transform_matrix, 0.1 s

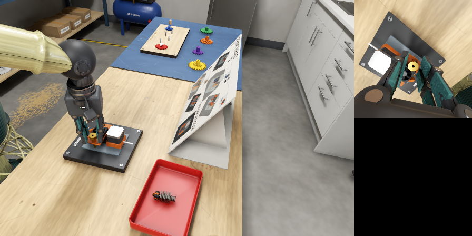R 644 92 86, 0 1 -100, -83 -56 0, 28. Camera 1025 -255 573, -26 71 -65, 91 41 8
matrix: 0.565 -0.825 -0.004 0.644 -0.825 -0.565 0.012 0.092 -0.012 -0.004 -1.000 0.086; gripper: 0.028

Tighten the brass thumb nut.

matrix: 0.835 -0.550 -0.008 0.644 -0.550 -0.835 0.011 0.092 -0.013 -0.005 -1.000 0.086
